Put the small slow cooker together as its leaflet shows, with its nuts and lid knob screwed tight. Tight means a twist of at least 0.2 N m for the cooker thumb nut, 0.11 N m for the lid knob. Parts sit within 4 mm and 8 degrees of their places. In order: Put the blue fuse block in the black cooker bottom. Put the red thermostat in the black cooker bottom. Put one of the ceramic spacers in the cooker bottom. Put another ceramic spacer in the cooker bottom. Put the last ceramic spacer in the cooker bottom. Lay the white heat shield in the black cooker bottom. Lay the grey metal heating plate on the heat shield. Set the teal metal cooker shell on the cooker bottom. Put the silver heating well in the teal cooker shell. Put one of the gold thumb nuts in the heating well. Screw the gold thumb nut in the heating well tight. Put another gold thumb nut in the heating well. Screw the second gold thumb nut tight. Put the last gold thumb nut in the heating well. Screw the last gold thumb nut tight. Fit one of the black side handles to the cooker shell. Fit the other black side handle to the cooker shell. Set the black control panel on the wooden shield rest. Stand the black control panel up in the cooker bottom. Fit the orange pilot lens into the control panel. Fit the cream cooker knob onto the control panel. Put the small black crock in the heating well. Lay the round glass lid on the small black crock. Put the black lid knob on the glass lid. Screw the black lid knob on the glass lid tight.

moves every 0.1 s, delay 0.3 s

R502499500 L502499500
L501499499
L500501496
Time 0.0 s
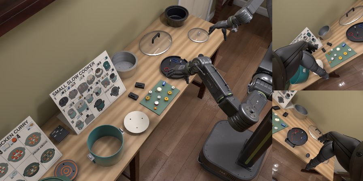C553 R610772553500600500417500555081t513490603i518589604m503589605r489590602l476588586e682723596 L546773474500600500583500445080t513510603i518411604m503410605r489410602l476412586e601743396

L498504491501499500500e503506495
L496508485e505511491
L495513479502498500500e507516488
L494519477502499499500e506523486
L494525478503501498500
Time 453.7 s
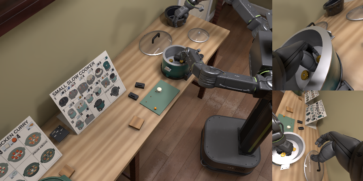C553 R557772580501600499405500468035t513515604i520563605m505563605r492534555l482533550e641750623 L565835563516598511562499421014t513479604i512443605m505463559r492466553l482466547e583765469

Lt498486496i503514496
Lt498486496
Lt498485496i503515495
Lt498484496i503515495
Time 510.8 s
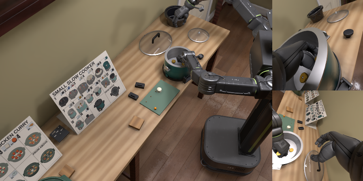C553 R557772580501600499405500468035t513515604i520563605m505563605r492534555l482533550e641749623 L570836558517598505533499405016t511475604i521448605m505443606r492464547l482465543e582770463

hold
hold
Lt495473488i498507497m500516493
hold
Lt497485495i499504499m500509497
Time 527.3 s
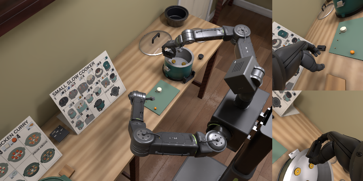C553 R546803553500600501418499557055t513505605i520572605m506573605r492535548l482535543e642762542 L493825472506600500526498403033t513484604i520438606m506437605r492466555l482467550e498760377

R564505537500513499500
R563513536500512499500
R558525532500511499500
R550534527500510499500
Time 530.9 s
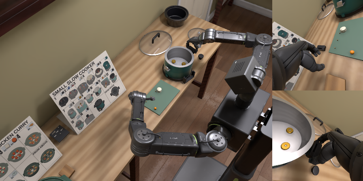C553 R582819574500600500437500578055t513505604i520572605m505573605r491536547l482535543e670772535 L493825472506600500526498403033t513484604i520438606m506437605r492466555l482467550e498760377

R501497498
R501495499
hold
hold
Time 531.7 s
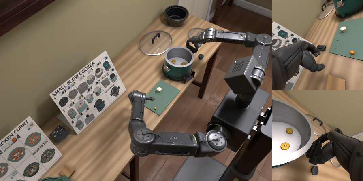C553 R582818575500600500437500578055t512505604i520572605m505573605r491536547l482535543e670772535 L493825472506600500526498403033t513484604i520438606m506437605r492466555l482467550e498760377

R500500498
R500502498
R500504498501500499500
R500505498
R500505499
R501506499
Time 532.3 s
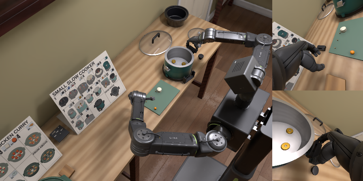C553 R582819574500600500437500578055t512505604i520572605m505573605r491536547l482535543e670772535 L493825472506600500526498403033t513484604i520438606m506437605r492466555l482467550e498760377

R501507499t503519498
R500499499
R500498499
hold
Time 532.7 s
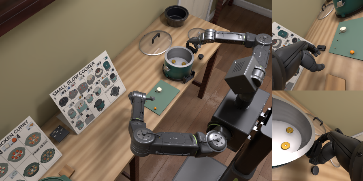C553 R582820574500600501437499578055t511505604i520573605m505573605r491536547l482535543e670772535 L493824472506600500526498403033t513484604i520438606m506437605r492466555l482467550e498760377

hold
hold
hold
R501497498
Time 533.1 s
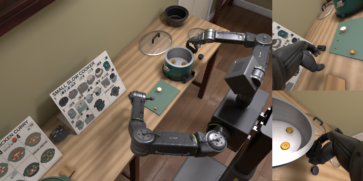C553 R582819574500600501437500578055t513505604i520572605m505573605r491536547l482535543e670772535 L493825472506600500526498403033t513484604i520438606m506437605r492466555l482467550e498760377

R501495498
hold
R500496499
Rt500520499i499489499m501491499
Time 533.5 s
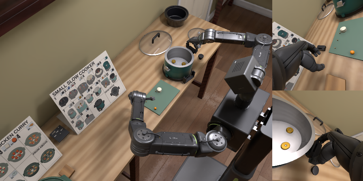C553 R582819574500600501437500578055t513505604i520573606m505573605r491536547l482535543e670772535 L493825472506600500526498403033t513484604i520438606m506437605r492466555l482467550e498760377

R500498499
hold
hold
hold
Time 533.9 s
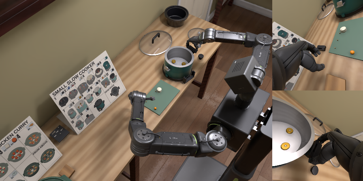C553 R582818574500600501437500578055t513505604i520572605m506572605r491536547l482535543e670771535 L493825472506600500526498403033t513484604i520438606m506437605r492466555l482467550e498760377

R500500499502500497500
R499501499504499495500
R499503499504499495500
R500505499
R501506499
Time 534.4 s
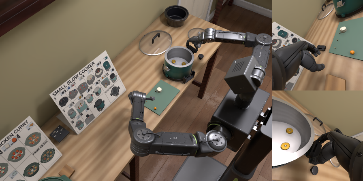C553 R582818574502600502437500578055t513505605i520572605m506572605r491536547l482535543e669771535 L493824472506600500526498403033t513484604i520438606m506437605r492466555l482467550e498760377

R501506499
R501507499
R500499499
Rt503520499m499491499
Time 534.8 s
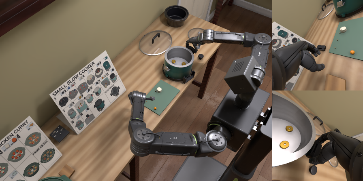C553 R582820574505600505436500577055t512505605i520572605m506573605r491536547l482535543e668771536 L493824472506600500526498403033t513484604i520438606m506437605r492466555l482467550e498760377

hold
hold
hold
hold
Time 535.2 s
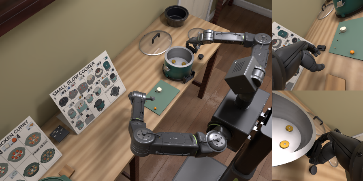C553 R582820575505600504436500577055t512505605i520572605m505573605r491536547l482535543e668771536 L493825472506600500526498403033t513484604i520438606m506437605r492466555l482467550e498760377

R500497499
R500495499
R500494499
hold
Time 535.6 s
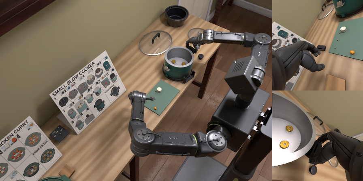C553 R582820575505600504436500577055t512505605i519572605m505573605r491536547l482535543e668771536 L493825472506600500526498403033t513484604i520438606m506437605r492466555l482467550e498760377

R501497498
hold
hold
hold
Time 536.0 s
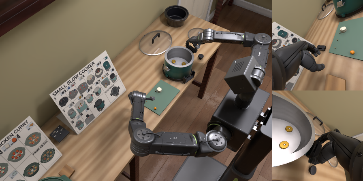C553 R582818575505600505436500577055t513505605i519572605m505572605r491536547l482535543e668771536 L493825472506600500526498403033t513484604i520438606m506437605r492466555l482467550e498760377

R500499499500500499500
R501500498503500495500
R501500497505500491500
R501502497505499492500
R500504497
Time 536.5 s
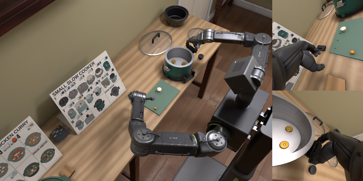C553 R582818575506600505436500577055t513505605i519572605m505572605r491536547l482535543e668771536 L493825472506600500526498403033t513484604i520438606m506437605r492466555l482467550e498760377

R501506498
R501506498
R501507499
R500507499t500520498
